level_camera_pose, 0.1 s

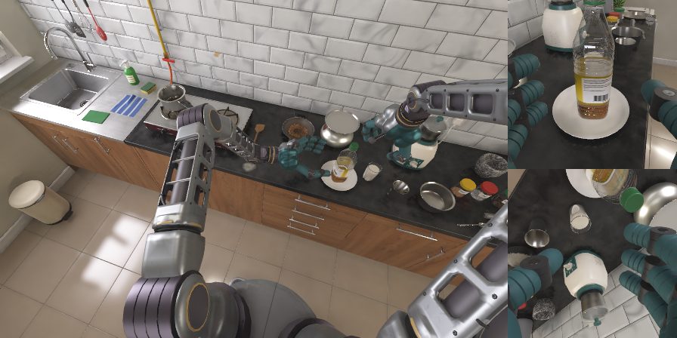R 528 758 642, 16 93 31, -43 -22 88, 80, tips 0 -55 232, 37 53 235, 0 52 235, -37 52 234. L 335 963 717, 98 17 3, 3 0 -100, 134, tips 0 83 232, 37 -80 235, 0 -80 235, -37 -80 235. Camera 1136, 0 83 56, 100 0 0
R632689410516593531457478588080t500500500i500500500m500500500r500500500 L584741429598517503503500400134t500500500i500500500m500500500r500500500

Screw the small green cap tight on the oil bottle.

R635688407517592536452476584080m500499500 L581738429599516502502500400135t500501500
